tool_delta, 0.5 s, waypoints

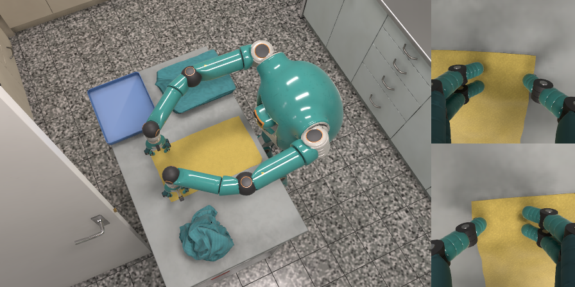R -284 1765 737, 0 100 0, 91 0 42, 40, tips 0 -28 145, 12 29 146, -12 29 146. L -190 1762 535, 0 100 0, -91 0 -42, 44, tips 0 32 146, 12 -30 147, -12 -29 146. Base. Camera 1794, -1 92 40, 100 1 0

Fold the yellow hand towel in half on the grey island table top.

R500500509500500500504t500497500i500501500m500501500 L500500513500500498501t500500500i500501499m500500500 B499500500
